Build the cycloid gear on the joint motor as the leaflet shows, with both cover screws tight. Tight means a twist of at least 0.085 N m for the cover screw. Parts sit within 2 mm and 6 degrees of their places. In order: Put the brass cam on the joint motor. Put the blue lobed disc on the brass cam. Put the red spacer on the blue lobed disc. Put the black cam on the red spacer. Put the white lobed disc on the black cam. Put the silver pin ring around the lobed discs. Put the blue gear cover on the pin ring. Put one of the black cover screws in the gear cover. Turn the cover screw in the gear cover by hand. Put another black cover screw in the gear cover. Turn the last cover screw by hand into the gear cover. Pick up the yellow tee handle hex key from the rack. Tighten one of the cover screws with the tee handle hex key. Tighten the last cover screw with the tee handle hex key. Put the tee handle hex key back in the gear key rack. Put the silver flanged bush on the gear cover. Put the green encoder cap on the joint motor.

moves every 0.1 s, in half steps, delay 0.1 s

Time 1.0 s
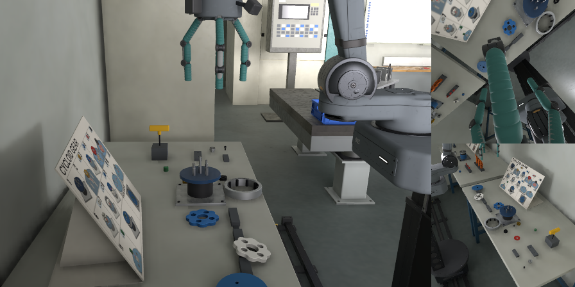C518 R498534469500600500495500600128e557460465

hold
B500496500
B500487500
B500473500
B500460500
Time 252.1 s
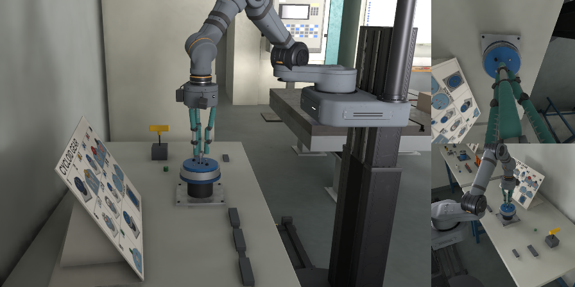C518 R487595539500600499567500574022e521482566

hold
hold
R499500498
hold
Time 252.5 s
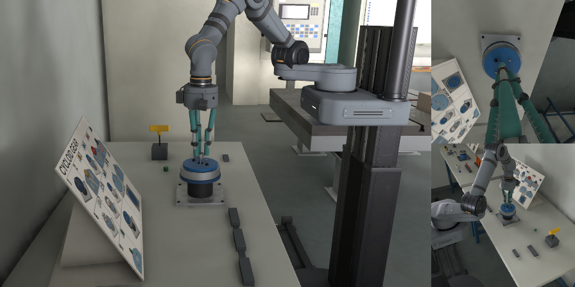C518 R487596539500600499567500574022e521483567

hold
R500504500
R500508500
R500510500
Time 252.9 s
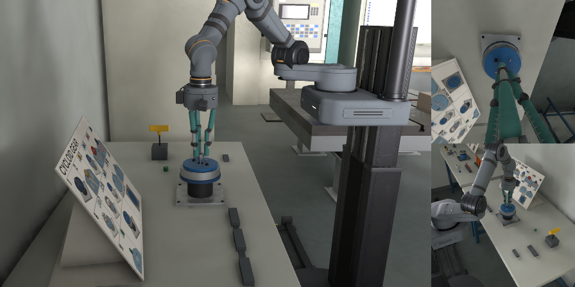C518 R487597539500600499567500574022e521483567

R500512500
R500512500
R500510500
R500508500
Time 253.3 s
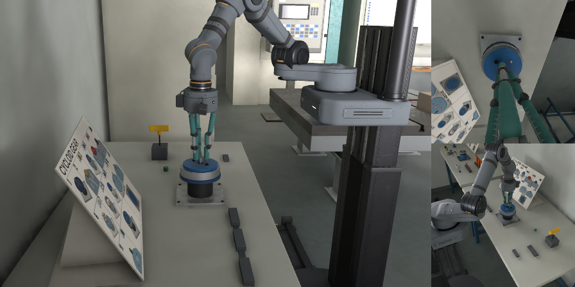C518 R487599539500600500567500574022e520484566

R500508500
R500508500
R500508500
R499506498
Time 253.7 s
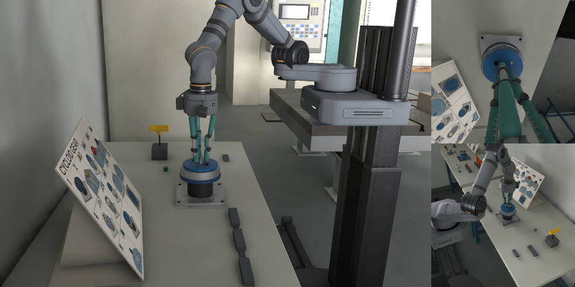C518 R487601539500600500567500574022e519485566

hold
R500502500
hold
hold
R500502500500500500515
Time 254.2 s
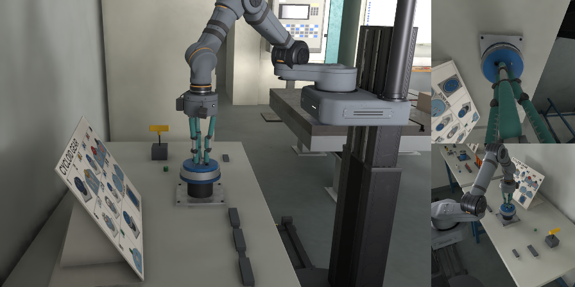C518 R487602539500600499567501574022e519486565

R500502500500500500506
hold
R500500500
hold
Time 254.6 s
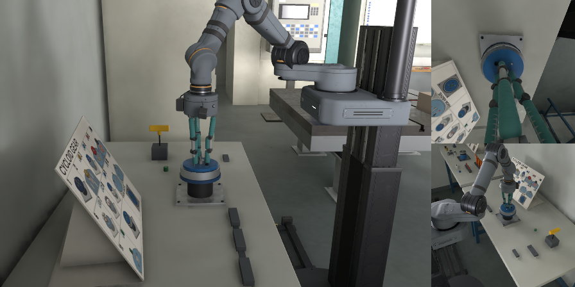C518 R487602539500600499567501574029e519486565

hold
R500492500
R500482500
R498472501
R496468506500500500504
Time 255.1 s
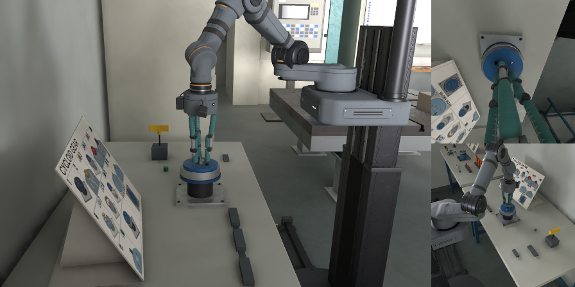C518 R487600539500600499567501574028e520485566

R483476522
R472488542
R461496558
R460500565
